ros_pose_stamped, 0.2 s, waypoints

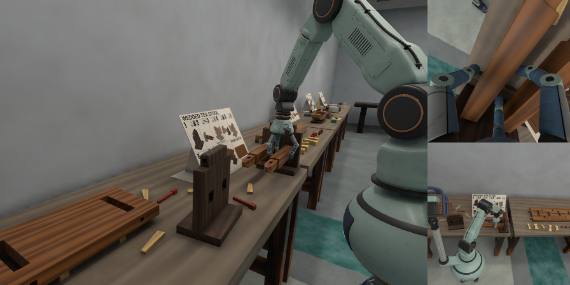R 355 -294 109, -2 1 -100, 100 1 -2, 71, tips 0 -44 147, 37 22 147, -37 22 147. Base. Camera 82 691 399, 51 -83 -25, -85 -53 4
pose: {position: {x: 0.3554, y: -0.2940, z: 0.1092}, orientation: {x: -0.704, y: -0.710, z: 0.004, w: 0.012}}
gripper: {position: 0.0709}
thumb: {thumb_x: 0.0000, thumb_y: -0.0441, thumb_z: 0.1466}
index: {index_x: 0.0373, index_y: 0.0218, index_z: 0.1466}
middle: {middle_x: -0.0372, middle_y: 0.0216, middle_z: 0.1466}
base: {forward: 0.0000, left: 0.0000, turn_left: 0.000}

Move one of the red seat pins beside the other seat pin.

pose: {position: {x: 0.3564, y: -0.2910, z: 0.1362}, orientation: {x: -0.704, y: -0.710, z: 0.004, w: 0.012}}
thumb: {thumb_x: 0.0000, thumb_y: -0.0439, thumb_z: 0.1466}
index: {index_x: 0.0367, index_y: 0.0219, index_z: 0.1464}
middle: {middle_x: -0.0368, middle_y: 0.0217, middle_z: 0.1463}
base: {forward: 0.0001, left: 0.0001, turn_left: 0.000}
